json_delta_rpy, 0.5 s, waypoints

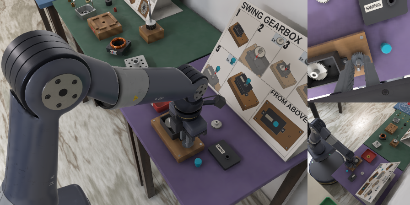R 483 159 880, 0 0 -100, 20 -98 0, 20. Camera 296 -266 1564, 15 65 -75, 95 -30 -7

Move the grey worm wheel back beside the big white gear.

{"arm": {"position": {"x": -0.2, "y": -0.1, "z": 0.0}, "grip": 0.15}}
